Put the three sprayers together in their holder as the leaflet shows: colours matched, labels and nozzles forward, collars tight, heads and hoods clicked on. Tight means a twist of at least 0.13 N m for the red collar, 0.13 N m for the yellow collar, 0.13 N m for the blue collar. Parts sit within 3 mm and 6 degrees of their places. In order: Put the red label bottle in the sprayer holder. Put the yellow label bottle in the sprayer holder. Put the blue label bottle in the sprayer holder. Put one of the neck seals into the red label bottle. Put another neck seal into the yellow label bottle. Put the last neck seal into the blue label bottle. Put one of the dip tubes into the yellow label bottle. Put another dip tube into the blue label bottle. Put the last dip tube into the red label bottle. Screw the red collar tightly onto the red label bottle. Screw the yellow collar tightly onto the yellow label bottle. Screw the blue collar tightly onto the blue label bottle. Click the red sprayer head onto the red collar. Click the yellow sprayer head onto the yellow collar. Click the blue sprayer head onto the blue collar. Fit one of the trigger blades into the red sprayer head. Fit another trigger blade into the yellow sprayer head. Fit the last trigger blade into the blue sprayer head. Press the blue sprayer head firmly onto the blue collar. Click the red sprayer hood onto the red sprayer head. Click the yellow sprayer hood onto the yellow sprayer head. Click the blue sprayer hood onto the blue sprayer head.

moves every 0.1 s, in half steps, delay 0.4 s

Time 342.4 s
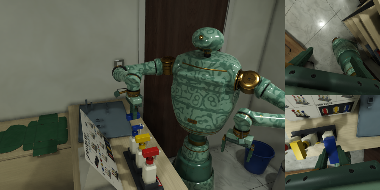C525 R492648492500600501463499593027e467608558 L617678456500600500418500558110e689619449

hold
hold
hold
R500506504
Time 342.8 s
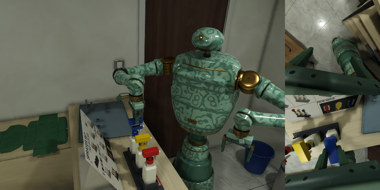C525 R493652490500600500467500594027e468611556 L617678456500600500418500558110e689619449

R500514504e502518504
R500520504
R499520503
R501518502
R500514500
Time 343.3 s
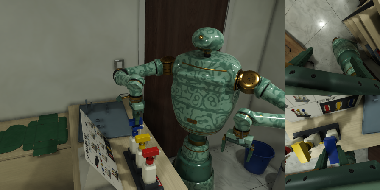C525 R493653490500600500467500594027e468612556 L617678456500600500418500558110e689619449

R500508500
hold
hold
R501506502
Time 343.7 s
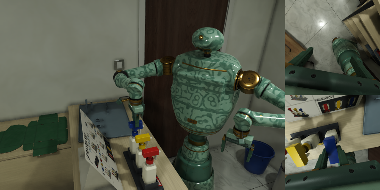C525 R493657490500600500467500594027e468615557 L617678456500600500418500558110e689619449

R501514502
R500516500
R500512500
R501510502
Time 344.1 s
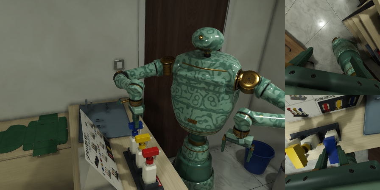C525 R493658490501600500467500594027e468616557 L617678456500600500418500558110e689619449

R501508502500500500500
R501502502
R501494502
R501486502
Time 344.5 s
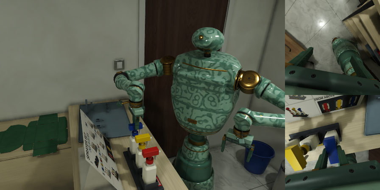C525 R493660490500600500467500594027e469617557 L618678456500600500418500558110e689619449

R500484500
R500488500
hold
hold
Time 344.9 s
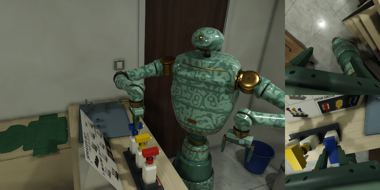C525 R493659490500600500467500594027e468616557 L617678456500600500418500558110e689619449

hold
R501504502
R503508501
R503508501
R503506501500500500518
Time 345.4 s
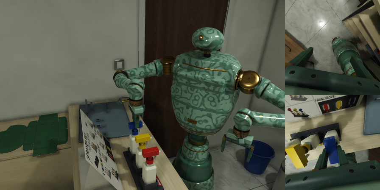C525 R493658490500600500467500594027e468615557 L617678456500600500418500558110e689619449

R501504502
hold
hold
hold
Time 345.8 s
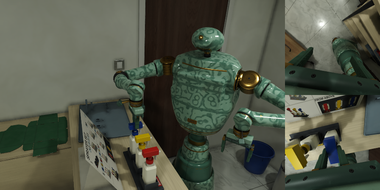C525 R493659490500600500467500594027e468616557 L617678456500600500418500558110e689619449

hold
R502484499
R503466501
R504446503
R509434504500500500540e496460493
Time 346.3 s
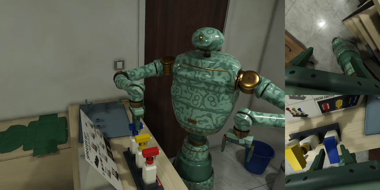C525 R493660490500600500467500594045e468616557 L617678456500600500418500558110e689619449

R531444511500500500540
R555464518502500499540
R571478528502500499526
R578486531
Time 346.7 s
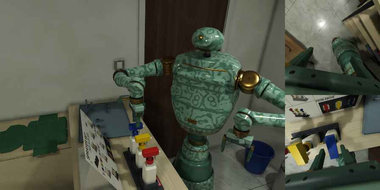C525 R494651491500600500467500594045e468609556 L617678456500600500418500558110e689619449

R571490528e503468485
R557494522e504464486
R537496514e502472492
R524496510e503480494
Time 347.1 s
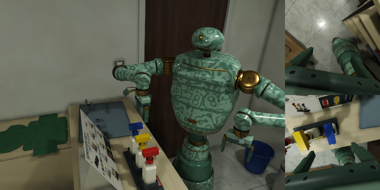C525 R506644495500600500467500594109e468603554 L617678456500600500418500558110e689619449

R512498505e501490497
Re500494500
hold
R501498502
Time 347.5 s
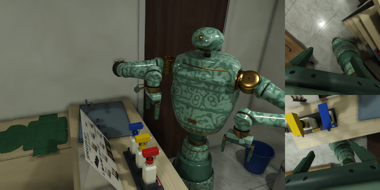C525 R516643499500600500467500594109e468597552 L617678456500600500418500558110e689619449

hold
hold
R500500500
hold
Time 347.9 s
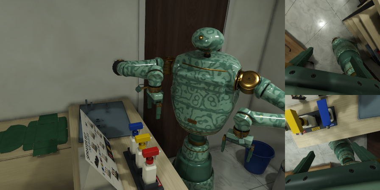C525 R517643499500600500467500594109e468596552 L617678456500600500418500558110e689619449

hold
hold
hold
hold
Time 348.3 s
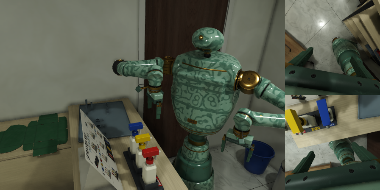C525 R517643499500600500467500594109e468596552 L617678456500600500418500558110e689619449

hold
hold
